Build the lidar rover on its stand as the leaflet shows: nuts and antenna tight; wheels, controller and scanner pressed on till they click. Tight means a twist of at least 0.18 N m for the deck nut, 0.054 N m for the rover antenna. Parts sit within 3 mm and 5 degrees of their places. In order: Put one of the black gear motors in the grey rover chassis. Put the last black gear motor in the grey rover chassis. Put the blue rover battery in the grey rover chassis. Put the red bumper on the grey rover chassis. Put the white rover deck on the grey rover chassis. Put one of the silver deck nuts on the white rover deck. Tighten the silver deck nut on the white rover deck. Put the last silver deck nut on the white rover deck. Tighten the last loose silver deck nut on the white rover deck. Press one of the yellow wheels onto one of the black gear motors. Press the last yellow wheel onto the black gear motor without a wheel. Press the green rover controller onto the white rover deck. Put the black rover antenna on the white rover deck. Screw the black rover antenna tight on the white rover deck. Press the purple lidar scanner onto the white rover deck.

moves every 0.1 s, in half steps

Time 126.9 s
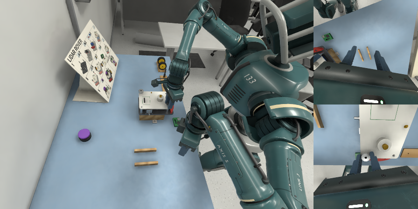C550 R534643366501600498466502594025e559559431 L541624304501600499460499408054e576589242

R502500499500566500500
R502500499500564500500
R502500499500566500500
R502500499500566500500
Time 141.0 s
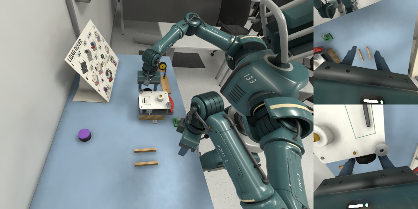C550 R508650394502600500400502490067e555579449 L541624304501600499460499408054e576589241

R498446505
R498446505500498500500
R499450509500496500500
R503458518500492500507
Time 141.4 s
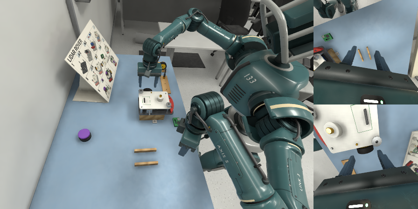C550 R508639395502600500401502488067e557574451 L541624304501600499460499408054e576589241

R513474546502482499500
R522490573502470499500e532490561
R530506594500462500500e542500576
R532516599500458500500e549510582
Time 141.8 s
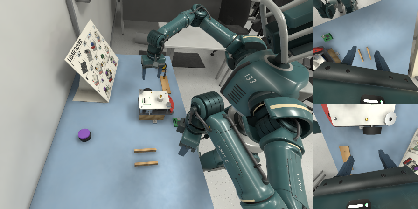C550 R513638411501600501406501466074e563572462 L541624304501600499460499408054e576589241

R532520601499456498500e552516579
R529522598501458497500
R525520582502466499500
R520518563502472499500
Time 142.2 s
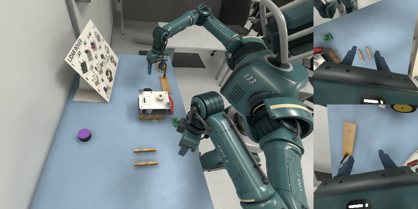C550 R518642430501600501419502441074e574576477 L541624304501600499460499408054e576589242

R513512540500482500500
R507508523500490500500
R502504512
hold
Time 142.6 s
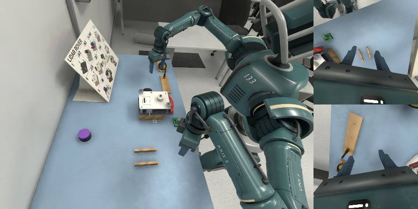C550 R520644435501600501424502436074e578577482 L541624304501600499460499408054e576589242

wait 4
R499500498
hold
hold
hold
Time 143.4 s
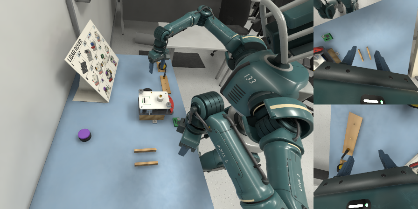C550 R520644435501600501423502436074e578577481 L541624304501600499460499408054e576589242

B501502500
B505508500
B510516499
B515524498
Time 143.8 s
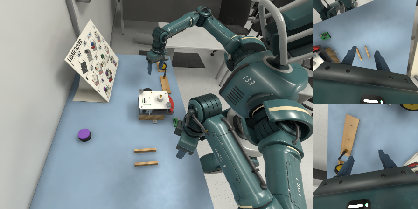C550 R516644431501600501423502436074e575577479 L538624301501600498460499408054e573589239

B519529498
B520530498
B518528498
B514523498
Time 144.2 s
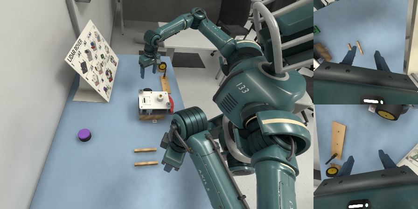C550 R507644421501600501423502436074e566577468 L527624290501600499459499409054e563589228

B510515499
hold
hold
hold
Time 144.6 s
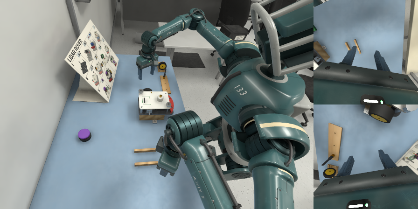C550 R505644419501600501423502436074e563577465 L525624288501600499459499409054e559589225

hold
hold
hold
hold
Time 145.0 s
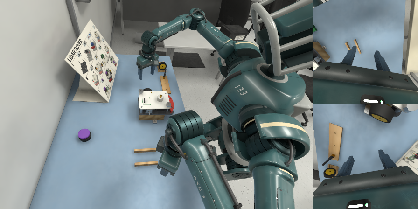C550 R505644419501600501423502436074e564577465 L525624288501600499459499409054e560589225

R510492520500506500500
R521488543500512500500
R534490573500520500500
R542496593500528500500
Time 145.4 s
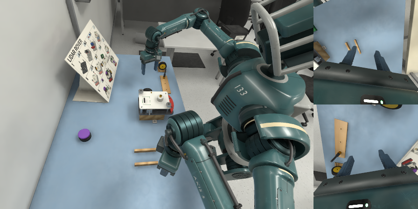C550 R509642427501600501418502443074e570578470 L525624288501600499459499409054e560589225

R548502602500530500500
R551506605500530500500
R551510605500530500500e583518537
R551514600501530497500
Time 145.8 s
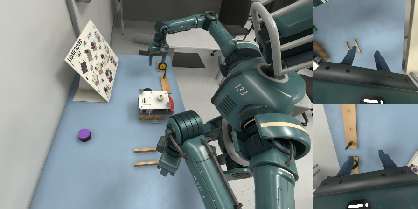C550 R519643449501600500407501463074e588582480 L525624288501600499459499409054e560589225

R551520598502530499500
R550524597500530500500
R541524585500524500500
R532524567502520499500
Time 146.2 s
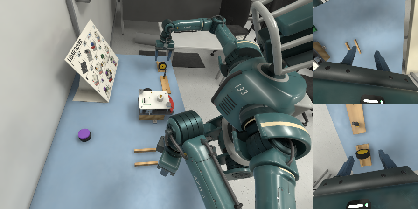C550 R530648471501600500401501484074e604588484 L525624288501600499459499409054e560589225

R517524538502512499500
R509520518
R505510507500502500500
hold
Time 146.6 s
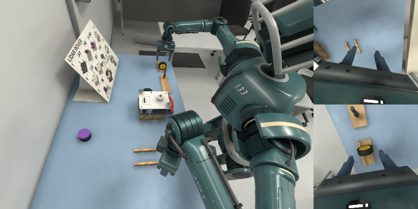C550 R532652475502600500401502489074e607590484 L525624288501600499459499409054e560589225

R500500500
hold
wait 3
R501516497
R502532495
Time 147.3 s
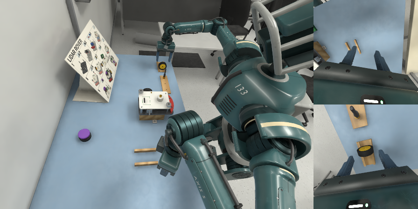C550 R533654475502600500401502489074e607590484 L525624288501600499459499409054e560589225

R503538497
R501536497
R500534500
R500532500
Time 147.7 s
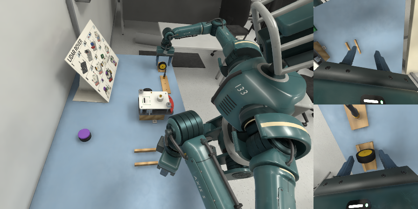C550 R533662474502600500401502489074e606591484 L525624288501600499459499409054e560589225

R500524500
R500518500
hold
hold
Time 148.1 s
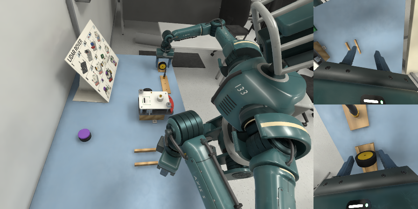C550 R533665474502600500401502489074e605592484 L525624288501600499459499409054e560589225

R500500500
R500500500500500500460
R500500500500500500460
R500500500500500500460
R500500500500500500460
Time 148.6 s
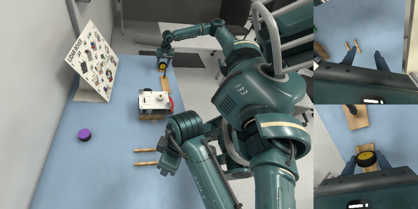C550 R533665474502600500401502489057e605592484 L525624288501600499459499409054e560589225

R500500500500500500490
R500500500500500500490
R500500500500500500490
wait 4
R499476498
R497452493
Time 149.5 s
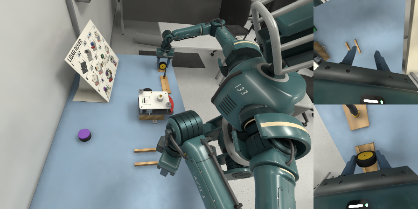C550 R533663474502600500401502489057e606591484 L525624288501600499459499409054e560589225

R488434468
R480430443e474474495
R472430423
R469436413
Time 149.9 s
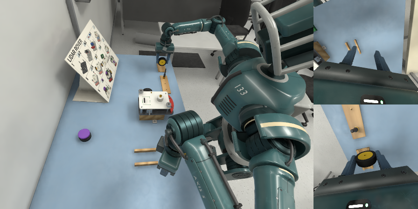C550 R529649464501600501401501489057e601587484 L525624288501600499459499409054e560589225

R470448406
R473454401
R475456396e437462475
R475460396e435458469
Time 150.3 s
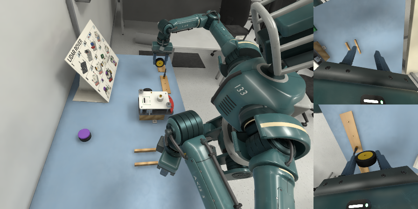C550 R523638443502600501401502489057e589580480 L525624288501600499459499409054e560589225

R474460394
R475462396
R477466395
R479468390e431464443
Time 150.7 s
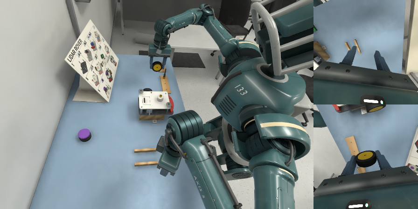C550 R518630420502600501401502489057e574572471 L525624288501600498459499409054e560589225

R479474390e433464438
R479478390e436470433
R483484389e438476427
R486490385e440480422
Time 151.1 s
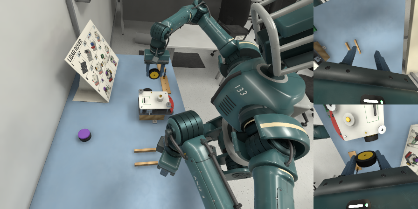C550 R515626400502600501401502489057e560565456 L525624288501600498459499409054e560589225

R492498383e442484417
R494510384e446492416
R494520391e453500415
R493528393
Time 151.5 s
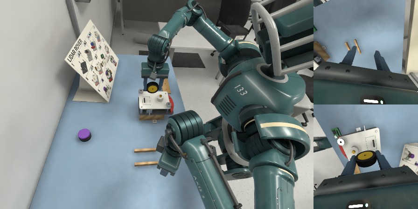C550 R513627373502600501401502489057e548563438 L525624288501600499459499409054e560589225

R497544398
R502558409
R502578426
R500588444
